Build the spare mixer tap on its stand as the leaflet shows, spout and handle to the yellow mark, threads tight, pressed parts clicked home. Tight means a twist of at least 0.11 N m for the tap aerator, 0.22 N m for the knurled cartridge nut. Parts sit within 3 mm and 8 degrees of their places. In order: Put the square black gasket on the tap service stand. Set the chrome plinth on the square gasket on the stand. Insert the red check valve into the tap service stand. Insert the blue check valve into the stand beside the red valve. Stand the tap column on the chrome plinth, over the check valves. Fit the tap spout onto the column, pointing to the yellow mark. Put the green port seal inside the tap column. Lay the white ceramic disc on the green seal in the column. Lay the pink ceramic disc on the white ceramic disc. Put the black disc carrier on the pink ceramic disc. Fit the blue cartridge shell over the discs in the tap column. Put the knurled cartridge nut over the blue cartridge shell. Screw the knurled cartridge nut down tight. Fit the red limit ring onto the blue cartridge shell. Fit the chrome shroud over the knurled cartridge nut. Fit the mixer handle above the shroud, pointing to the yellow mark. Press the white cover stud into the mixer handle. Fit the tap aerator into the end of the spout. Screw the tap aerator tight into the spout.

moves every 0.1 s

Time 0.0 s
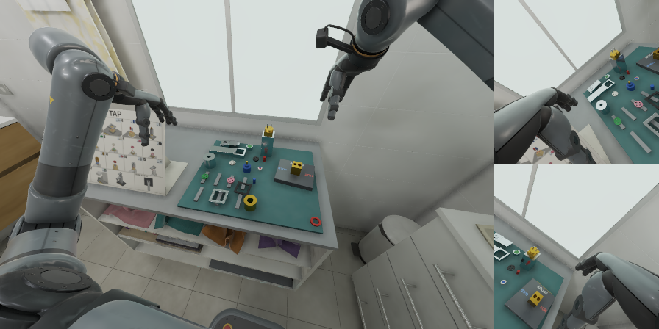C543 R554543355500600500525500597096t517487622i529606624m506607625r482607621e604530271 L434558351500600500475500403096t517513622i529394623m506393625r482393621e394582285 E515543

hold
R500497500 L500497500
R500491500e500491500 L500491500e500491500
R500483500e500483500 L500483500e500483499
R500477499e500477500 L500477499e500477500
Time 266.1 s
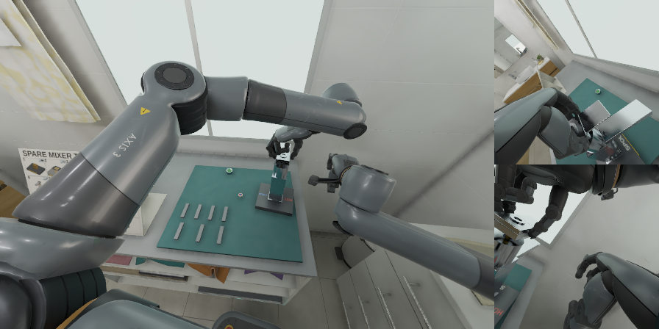C543 R566594336512594532534466588026t517517608i527575609m506543575r487540567e620571241 L530583355502600502596499474038t517481624i526426625m506426625r486458556e470523314 E515543

L500500500e500493497
L499502499e501494497
L500504499e501495497
L500504500e502495497
L500505500e502496497
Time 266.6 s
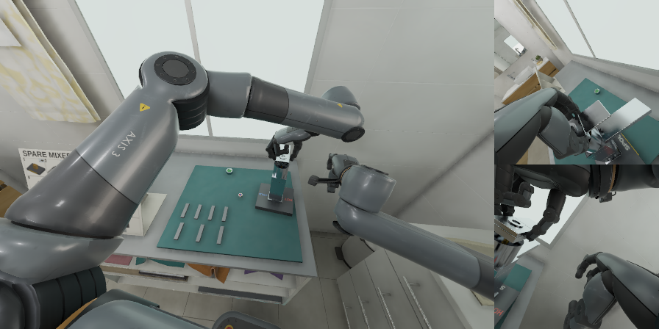C543 R566594336512594532534466588026t517517608i527575609m506543575r487540567e620570241 L530585355502600502596499473038t517481624i526426625m506426625r486458556e471519313 E515543

L500504500e502496497
L499503500e502495497
L499504500e502495497
L500504499e502497498
L500503500e501499499
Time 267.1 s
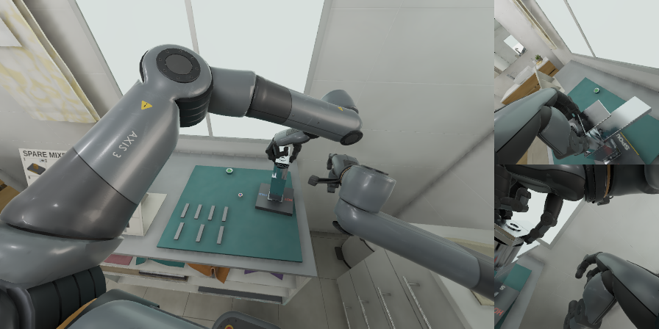C543 R566594336512594532534466588026t517517608i527575609m506543575r487540567e621571241 L530587355502600502596499473038t517481624i526426625m506427625r486458556e473518312 E515543

hold
L500500500
hold
L500500500
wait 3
Rt500500501i500501502
Rt500496508i500507510
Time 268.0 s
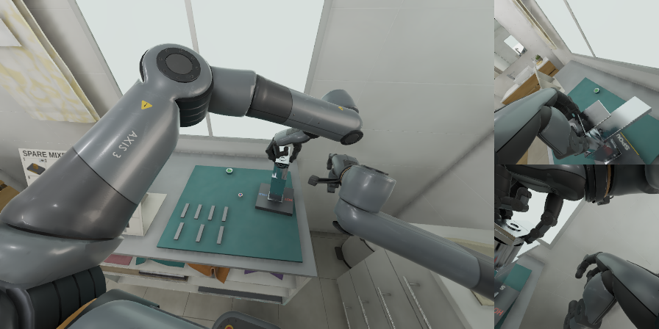C543 R566594336512594532534466588026t517517608i527575609m506543575r487540567e620571241 L530587355501600502596499473038t517481624i526426625m506427625r486458556e473517312 E515543

Rt499486514i501518515
Rt500475513i502524512
Rt500476507i501519506
Rt501484501 Lt502473493
Ri501505499
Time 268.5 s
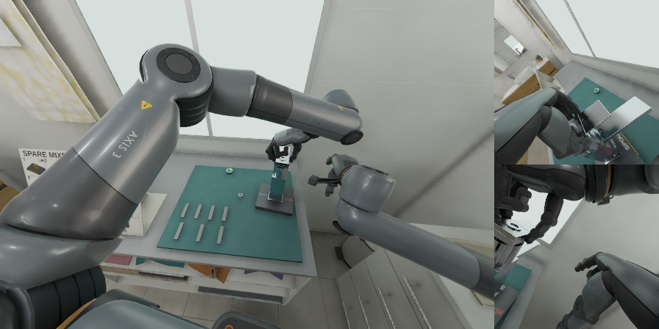C543 R566594336512594532534466588066t517491623i529603624m506543575r487540567e620571241 L530587355501600502596499473038t517481624i526426625m506427625r486458556e473517312 E515543

Rt500496499
hold
Ri500501500
Rt500512502i499490502 Lt501486497i500507499m500507498
Rt500518502i498484502 Lt501500500i500501500m500501500
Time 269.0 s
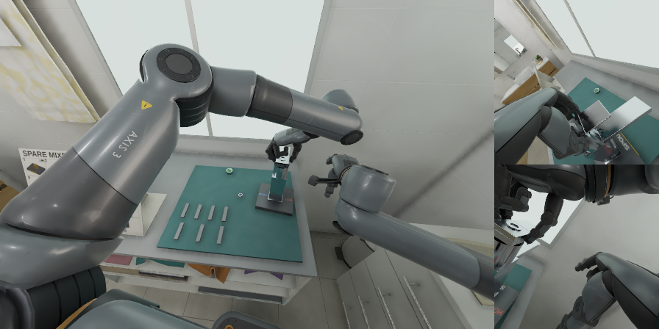C543 R566594336512594532534466588063t517492623i528600625m506543575r487540567e620571241 L530587355501600502596499473039t517482624i526426625m506426625r486458556e473517312 E515543

Rt500517502 L500499500t500501500i500499500m500499500e501495497
Rt500512500i499490500 Lt500501500i500498500m500498500e502491495
Rt500511500i499491500 Lt500501500i500497500m500498500
Rt500513500i499490500 Lt500502500i500497500m500497500e501497498
Rt500512500i499491500 Lt500508500i501492500m500492500r500501504
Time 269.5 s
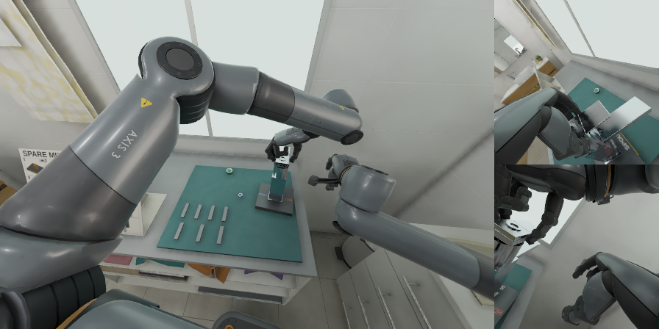C543 R566594336512594532534466588032t517514624i527582626m506543575r487540567e620571241 L530586355502600502596499473045t517485624i526423625m506423625r486458556e474515310 E515543

Rt500509500i499490500 Lt500506500i501494500m500493500r500502506e502494496
Rt500498499i500498499 L499495500500503500500r500503507e501489494
Rt500503499i499494499m500500498r500500499 L499487500500508500500t500501500r500501506e497484493
Rt500499500m500501500r500501500 L499481501500515500500r500500504e489482494
Rt500503500 L498476504500523500500r500499503
